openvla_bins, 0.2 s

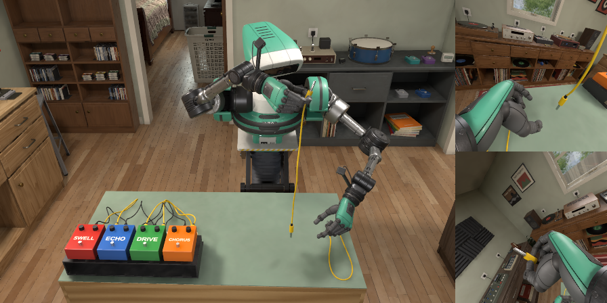R 228 -144 1004, 97 22 8, -5 53 -85, 2, tips 18 34 106, 18 58 107, 7 45 63, -10 43 56, -22 42 51. L 307 258 1249, -72 57 39, 4 -53 85, 32, tips 15 -14 125, 15 -79 126, 6 -44 74, -10 -40 66, -21 -39 59. Base. Camera 992, -3 -85 -53

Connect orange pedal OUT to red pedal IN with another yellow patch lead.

128 128 128 128 128 128 0 128 128 128 128 128 128 128 128 128 128 128 128 128 128 128 128 128 128 128 128 128 87 128 128 128 128 128 128 128 128 128 128 128 128 128 128 128 128 128 128
